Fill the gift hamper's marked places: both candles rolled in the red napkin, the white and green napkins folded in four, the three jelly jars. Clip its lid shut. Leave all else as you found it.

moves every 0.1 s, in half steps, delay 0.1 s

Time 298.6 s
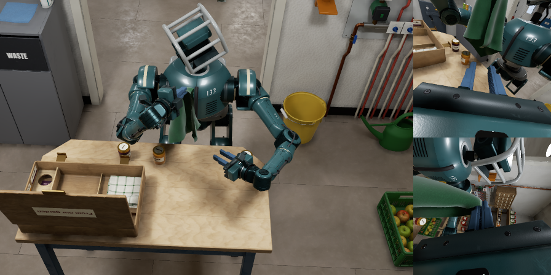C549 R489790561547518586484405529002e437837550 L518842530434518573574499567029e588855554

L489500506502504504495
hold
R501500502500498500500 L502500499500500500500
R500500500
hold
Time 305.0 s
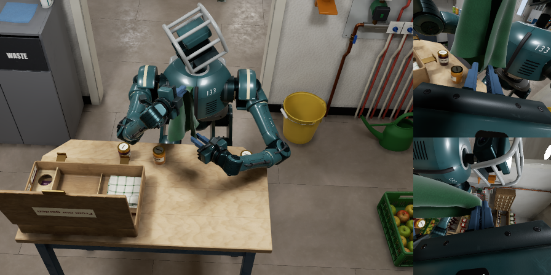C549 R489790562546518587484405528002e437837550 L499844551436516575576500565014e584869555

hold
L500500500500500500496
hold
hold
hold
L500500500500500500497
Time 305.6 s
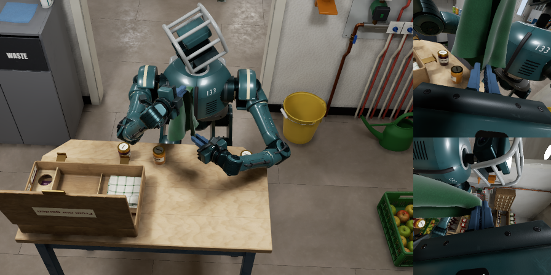C549 R489790562546518587484405528002e437837550 L499844551436516575576500565010e584869555

hold
L500500500500500500505
hold
L500500500500500500497
hold
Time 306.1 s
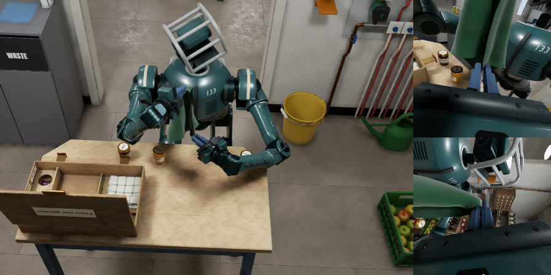C549 R489790562546518587484405528002e437837550 L499844551436516575576500565008e584869555

hold
L500500500500500500505
hold
L500500500500500500495
hold
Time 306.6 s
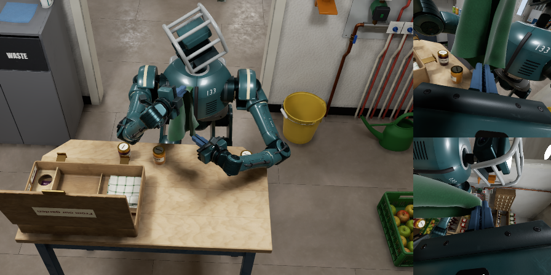C549 R489790562546518587484405528002e437837550 L499844551436516575576500565004e584869555

hold
hold
hold
hold
hold
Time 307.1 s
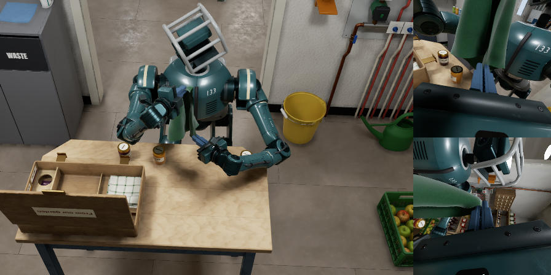C549 R489790562546518587484405528002e437837550 L499844551436516575576500565002e584869555

hold
hold
hold
hold
R500508482500514500500 L516490487496492493500
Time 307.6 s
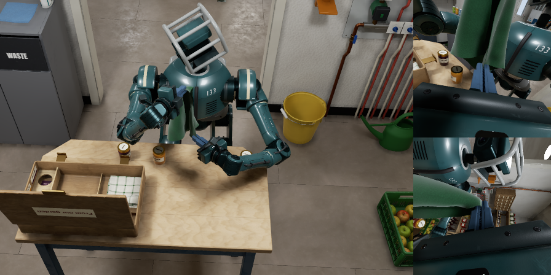C549 R489790562546518587484405528002e437837550 L499844551436516575576500565002e584869555

R499516464499528503500 L531480472490484485500
R496520454499534503500 L538478464487480484500
R496520454498534501500 L537478462489480483500
R497522452498534501500e458514506 L536478461489480483500
R497520452499534503500e457512509 L535480459487480484500
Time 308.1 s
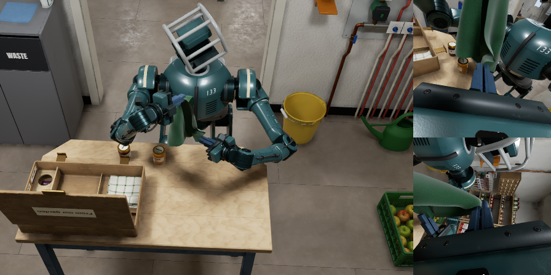C549 R488793553565520574492406532002e429840551 L506839544429529565567497574002e590861556

R496518454499534503500e459508508 L535480459488480486500
R494516455499534503500 L535480459490480485500
R493520454499534503500 L533480460489480483500
R495520453499534503500 L533478464489482483500
R498520454498534501500 L533476464489480483500
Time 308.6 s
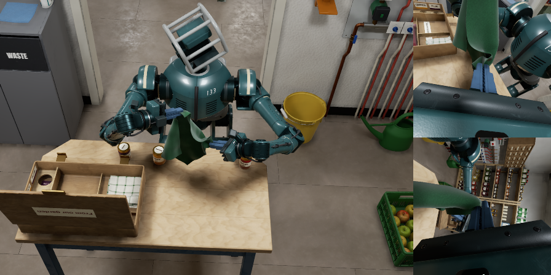C549 R488799540584522550505406533002e419843553 L516834533425546547551497586002e595850557

R499522455498534501500 L535476463489480483500
R498526458501532502500 L531482465491482482500e505454504
R500530462502530499500 L530488466494486480500
R502532461504528498500e469524514 L528490467495486482500
R503532460504530498500 L526490468495486482500
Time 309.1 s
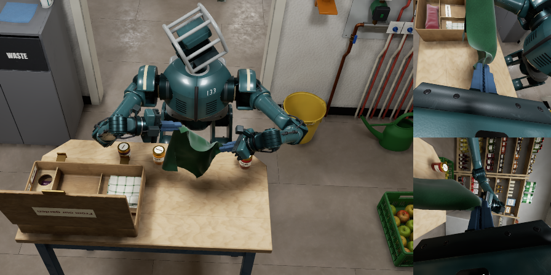C549 R488805528595523522516406530002e411849556 L525828524427562530536497593002e596839558

R503532458504530498500 L526490468496486480500
R501534459504530498500 L525490466496486480500
R501536459504530498500 L527490465494484480500
R502534461504530498500 L527488465494484480500
R502530461504530498500 L528486467496486480500e482456505
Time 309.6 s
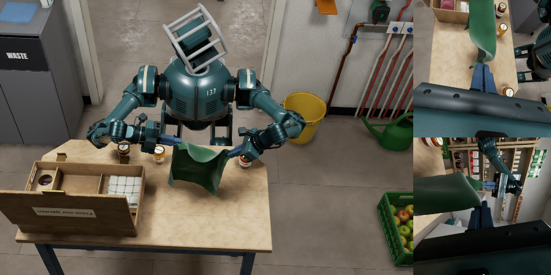C549 R488815517598520495521405522002e404856560 L532825514437575518523496597002e593830558

R502530461504530498500 L528488467496486480500e481450508
R502532461504530498500 L528488467494486480500e479458507
R502532461504530498500 L527490465495486482500e474464502
R499532460504530498500 L529490464497486481500
R498528462501526497500 L526490468497486481500
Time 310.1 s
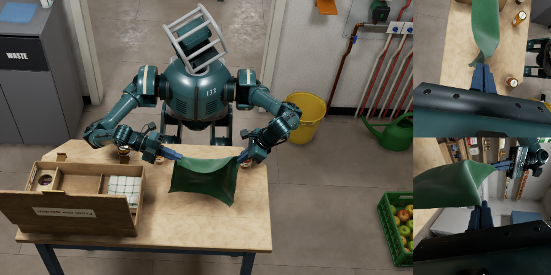C549 R489823505593519469524404512002e399860563 L539822505450586507509497600002e587819559

R499518476502516499500 L517494480496490488500
L505498493497496495500
R500500500
hold
hold
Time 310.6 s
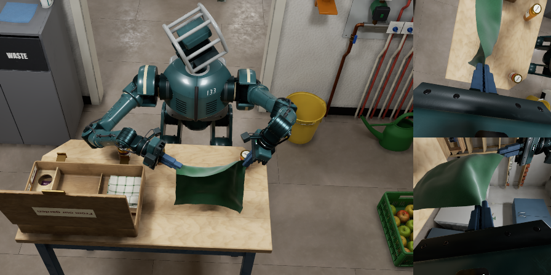C549 R489827500589519457524403508002e398861565 L543821501458591502502499600002e582815559

hold
hold
hold
hold
hold
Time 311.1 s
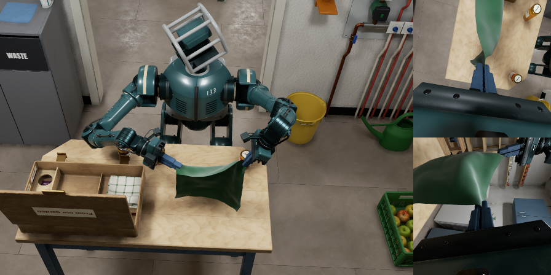C549 R489827500589519458524403508002e398861565 L543821501458591502502499600002e582815559

hold
hold
hold
hold
hold
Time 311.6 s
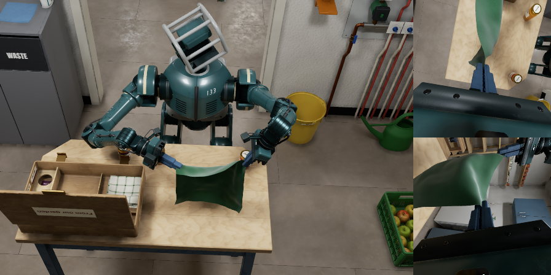C549 R489827500589519458524403508002e398861565 L543821501458591502502499600002e582815559

hold
hold
hold
hold
hold
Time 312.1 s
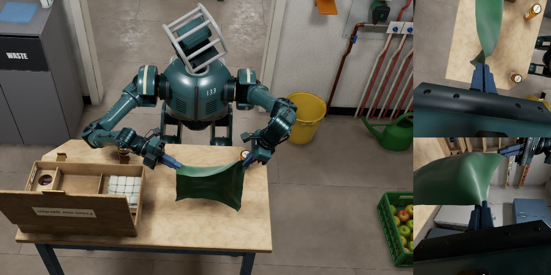C549 R489827500589519458524403508002e398861565 L543821501458590502502499600002e582815559

hold
hold
hold
R499508498512506498500e493494504 L502502499
R501514497524510494500e493492504 L502506499
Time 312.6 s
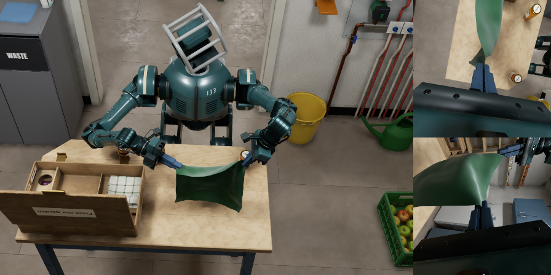C549 R489827500589519458524403508002e398861565 L543821501458590502502499600002e582815559

R501516497530510493500e493492504 L502510499
R503518496531510495500 L502512499
R500516496529510496500 L504512500499500498500
R500514496528510494500 L503512501
R500514496530512493500 L502512499
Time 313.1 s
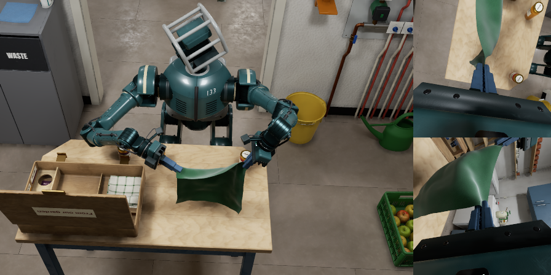C549 R489832499585526455518404478002e397859565 L544824501458591502502499600002e585817559

R500516496530512493500 L502510499
R501516497528510494500 L502510499502500499500
R501516497528510494500 L502512499
R502516499531510495500 L499512498499500498500
R503516501531510495500 L502510499
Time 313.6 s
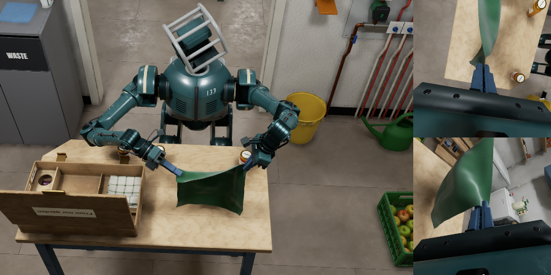C549 R489835498583533454509412454002e397858565 L544826501459591503502498600002e586818559

R501514502528510494500 L503510501
R499516498528510494500 L502510499
R499516498530510493500 L500512500501500497500
R501516497530510493500 L500512500
R502516499529510496500 L502510499
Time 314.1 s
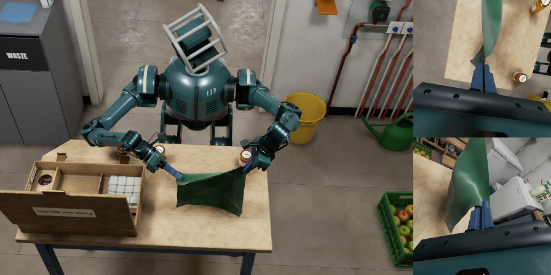C549 R490839498581541457499428430002e398857564 L544829500460592502502499600002e588820559

R502516499529512496500e503488496 L502510499
R502514499530512493500e503488496 L502510499
R501514497530510493500 L502510499
R502514499528510494500 L501510497499500498500
R502516499528510494500 L501512497
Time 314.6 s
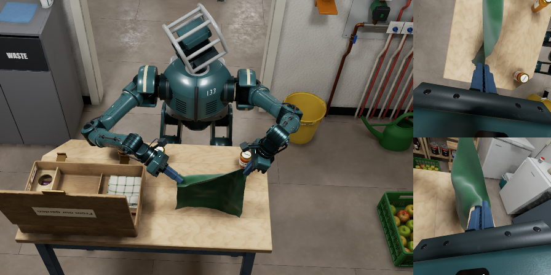C549 R490843497579548462488451414002e399855563 L545832500460592502502499600002e589822559

R502516499530510493500 L502512499e509500504
R502518499529510496500 L503514501
R501522506524504507500 L503516510499500498500
R500528513521496518500 L502522517
R502532517519492524500 L502524521501500497500
